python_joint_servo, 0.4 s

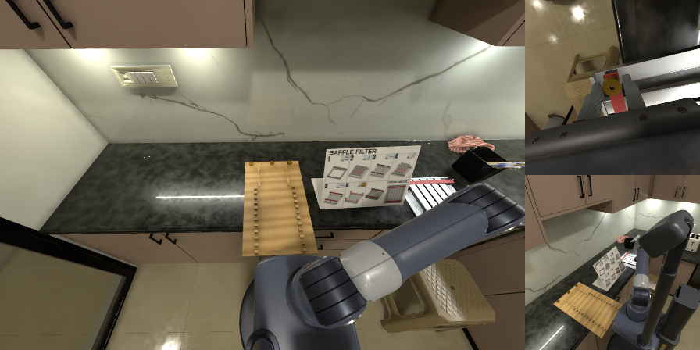R joints 67 76 37 0 67 -162, 308 -594 56, 0 0 -100, 100 9 0, 33. Torso joints 575. Base. Head 0 52. Camera 16 151 787, 62 0 -78, 0 -100 0
arm.servo_j([1.175, 1.327, 0.646, -0.001, 1.174, -2.830])
arm.gripper.move(0.033)
torso.move(0.575)
base.move(0.000, 0.000, 0.000)
head.move(0.000, 0.899)

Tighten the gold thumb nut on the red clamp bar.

arm.servo_j([1.177, 1.328, 0.645, 0.005, 1.171, -2.375])
arm.gripper.move(0.000)
head.move(-0.001, 0.898)
